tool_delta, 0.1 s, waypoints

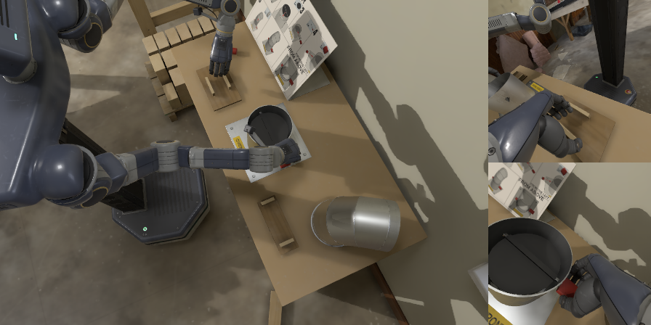R 106 1073 365, -6 100 6, 85 2 53, 30, tips 15 23 124, 20 70 125, 3 68 125, -12 65 121, -27 66 109. L -133 1098 739, -18 98 6, 14 -4 99, 52, tips 15 -13 125, 21 -80 126, 4 -80 125, -13 -80 122, -27 -82 109. Base. Camera 1967, -2 95 30, 100 2 0

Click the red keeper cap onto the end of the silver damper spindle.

R500500500500500499486t499529490i500483495m501492497r501495498l500500500 L503504502502500505499t500500500i500501500m500501500r500500500l500500500 B500500499
